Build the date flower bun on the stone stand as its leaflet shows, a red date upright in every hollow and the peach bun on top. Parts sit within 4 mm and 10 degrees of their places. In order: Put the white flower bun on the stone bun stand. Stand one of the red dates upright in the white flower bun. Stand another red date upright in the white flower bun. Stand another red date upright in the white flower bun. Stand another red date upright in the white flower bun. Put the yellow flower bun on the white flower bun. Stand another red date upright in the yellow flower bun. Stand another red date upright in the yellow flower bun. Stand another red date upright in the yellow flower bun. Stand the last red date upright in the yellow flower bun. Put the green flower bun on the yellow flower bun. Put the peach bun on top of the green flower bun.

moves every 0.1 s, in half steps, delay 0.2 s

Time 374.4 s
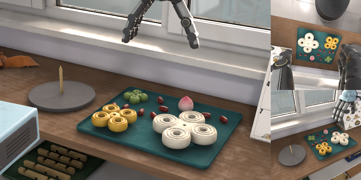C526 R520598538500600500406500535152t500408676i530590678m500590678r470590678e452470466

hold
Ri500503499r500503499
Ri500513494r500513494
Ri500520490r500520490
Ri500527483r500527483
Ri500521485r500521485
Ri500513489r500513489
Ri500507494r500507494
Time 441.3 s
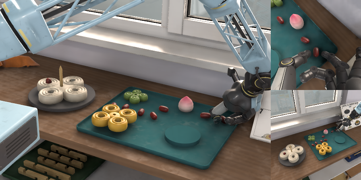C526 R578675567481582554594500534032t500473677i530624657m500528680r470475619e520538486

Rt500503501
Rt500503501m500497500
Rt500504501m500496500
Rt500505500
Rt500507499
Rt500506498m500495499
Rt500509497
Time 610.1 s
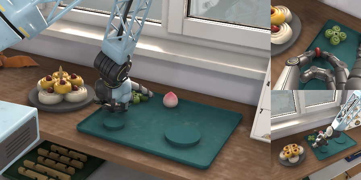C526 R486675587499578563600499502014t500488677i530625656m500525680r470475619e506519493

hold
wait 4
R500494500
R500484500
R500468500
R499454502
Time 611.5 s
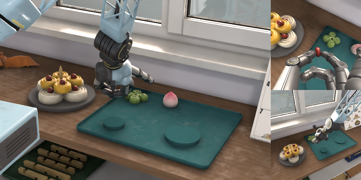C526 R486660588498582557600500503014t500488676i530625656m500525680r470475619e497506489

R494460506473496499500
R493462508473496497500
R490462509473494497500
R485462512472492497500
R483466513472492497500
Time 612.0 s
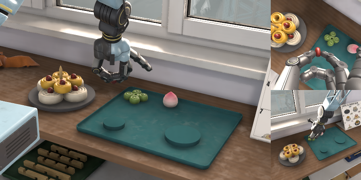C526 R484649589497593537600500506014t500488676i530625656m500525680r470475619e474491497

R479468518474490495500
R476472519477488494500
R474474521477486494500e464504532
R469478523477486494500
R468480525477486494500
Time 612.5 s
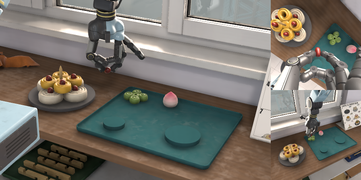C526 R479641593498599515599500516014t500488676i530625656m500525680r470475619e458488506

R468482525477486494500
R466486524479484493500
R466488524479484493500
R464492524480486491500
R466496524480486491500
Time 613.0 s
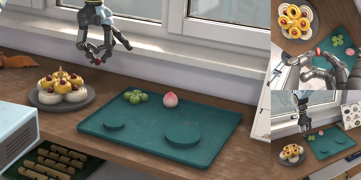C526 R470636599503600495596499529014t500488676i530625656m500525680r470475619e450491515

R466500524478486490500
R466502526479486488500
R463502529480486489500
R461500529480486489500
R463502528481486487500
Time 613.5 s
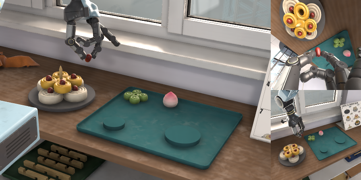C526 R461635605513596477591498542014t500488676i530625656m500525680r470475619e441498528

R461504529481486487500
R461502529484486486500
R463502529484486486500
R461504529484486486500e462548542
R461504529484486486500
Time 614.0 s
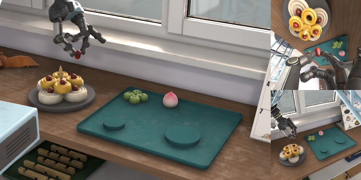C526 R451635613527589464584496554014t500488676i530625656m500525680r470475619e431508540

R463504528484486484500
R461504529484486484500
R459506526484486484500
R464508526484488484500
R468514521485488482500
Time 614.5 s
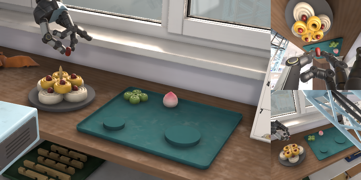C526 R441636621543578456576494565014t500488676i530625656m500525680r470475619e419521551

R471524516485488482500
R480542508487492487500
R490560503492494493500
R497564501496496494500
R494556500
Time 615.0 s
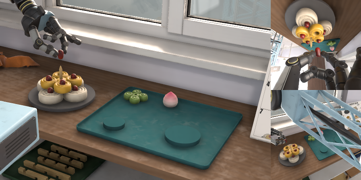C526 R434642625557566451569494572014t500488676i530625656m500525680r470475619e407537559

R494538500499498497500
R498520499
R501508498
hold
hold
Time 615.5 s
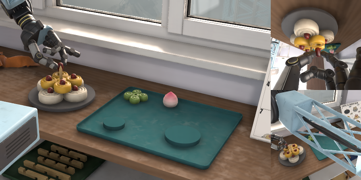C526 R433653625560563451568493573014t500488676i530625656m500525680r470475619e404547562

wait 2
R500500500
R498500499
R498502499
R496504501
R496508501
R497508501
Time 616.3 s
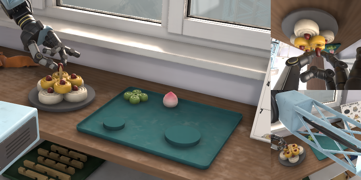C526 R433654625560563451568493573014t500488676i530625656m500525680r470475619e404547562

R500508500
R500508500
R500508500e508506503
R499506502
R500504500
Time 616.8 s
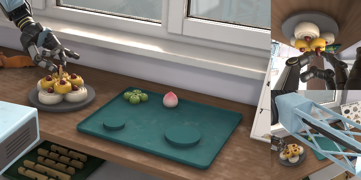C526 R432656625560563451568493573014t500488676i530625656m500525680r470475619e404549563

R500502500
hold
hold
hold
hold
hold
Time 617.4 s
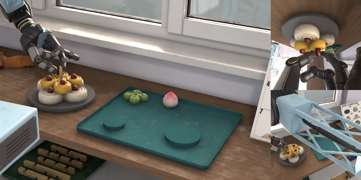C526 R432657625560563451568493573014t500488676i530625656m500525680r470475619e404550563

R503502499
hold
R503502499
R502500501
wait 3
Rt500497499m500503500
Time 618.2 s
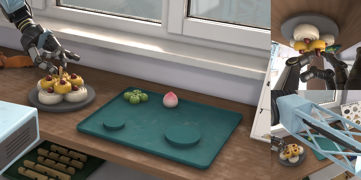C526 R432657625560563451568493573014t500488676i530625656m500525680r470475619e405550563

Rm500503499
Rt500497499
Rt500497499m500503500
Rt500496500m500503500
Rt500495500m500503499
Rt500494501
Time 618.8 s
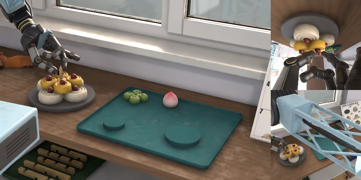C526 R432657625560563451568493573020t500485675i530625656m500528679r470475619e405550563

Rt500494501m500502499
Rt500494501
hold
hold
Rt500499500
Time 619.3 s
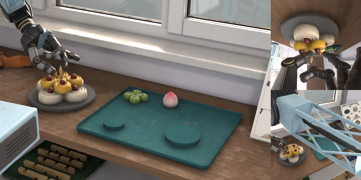C526 R432657625560563451568493573031t500478676i530625656m500532678r470475619e405550563

Ri500501499
R501496498
R501488498
R500476500
R500468500
R501460498
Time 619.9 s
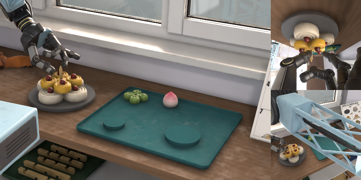C526 R432655625560563451568493573033t500476676i530626656m500532678r470475619e405549563

R501456498
R503454499502500501500
R505454498503500503500
R515456493506498508500
R525460489509496511500
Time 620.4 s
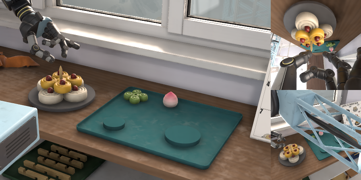C526 R433644625560564452567493574033t500476676i530626656m500532678r470475619e405541561

R532464486510494514500
R533468484511492517500
R533474484513494517500e550430460
R530478485511494517500
R525486489508496513500
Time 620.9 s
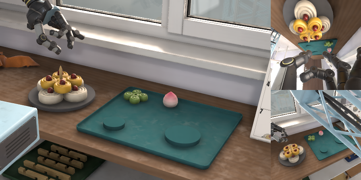C526 R440635622554575461564494577033t500476676i530626656m500532678r470475619e412524552

R513492494
R505496498501500503500
R502498501
hold
hold
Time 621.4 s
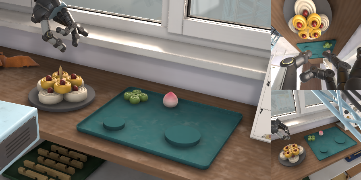C526 R444633620549581466563495578033t500476676i530626656m500532678r470475619e419514546

Rt500491500m500507500
Rt500485503m500510502
Rt500485502m500510501
Rt500485502m500510501
Rt500487500m500508500
Rt500488500m500508500
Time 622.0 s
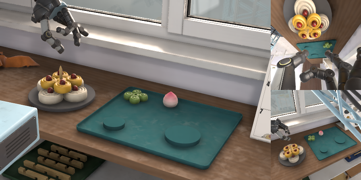C526 R444633620549580466563495578056t500462678i530626656m500542680r470475619e419515546

Rt500489499m500507499
Rt500489499m500507499
Rt500490498m500507499
Rt500490498m500506499
hold
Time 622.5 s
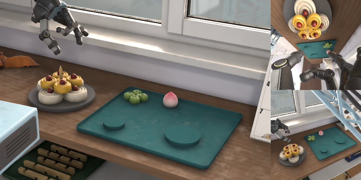C526 R444633620549580466563495578085t500446678i530626656m500553679r470475619e419515546

hold
R505500498501498503500
R511498493502496505500
R521496488506492508500
R529498482508490513500
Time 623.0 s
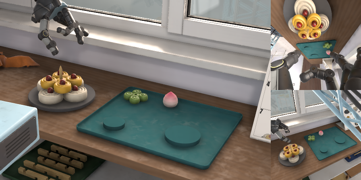C526 R445633620548581467562495578097t500438676i530626656m500558678r470475619e420514546

R539498479509488518500
R546500478510486520500
R548502478510486520500
R546500478510486520500
R545502479510486520500
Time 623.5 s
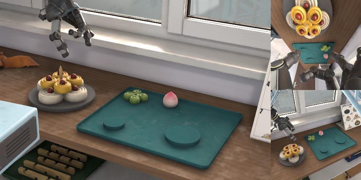C526 R454633615539589478553497585098t500437676i530626656m500558678r470475619e429505537

R548504478508486520500
R549506481507486522500
R549506481506486519500
R549506481507486517500
R547508480505488516500e564498467
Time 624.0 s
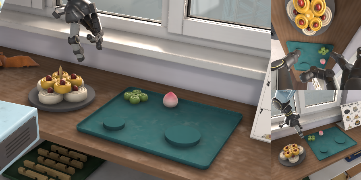C526 R466634610525596490542499591098t500437676i530626656m500558678r470475619e443497526

R549510481503488516500
R551512481504488514500
R546516484504488512500
R542520487504490512500
R541526491503490510500
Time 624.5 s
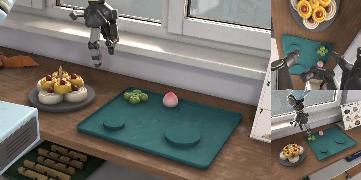C526 R479637605512599496530500595098t500437676i530626656m500558678r470475619e458496518

R541528493501490509500
R538532494501490509500
R538532494502492507500
R535534495502494505500
R532536498502494505500
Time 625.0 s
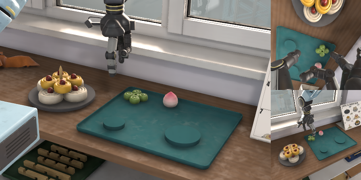C526 R490644603504600499521500598098t500437676i530626656m500558678r470475619e470501515

R534538501501494504500
R535538503501496503500
R535536510
R533536513
R529534520
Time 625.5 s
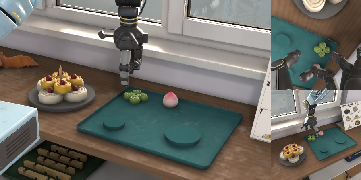C526 R499654603500600500516500599098t500437676i530626656m500558678r470475619e480509516

R522530522
R514528522
R509530518
R504524514
R502514507
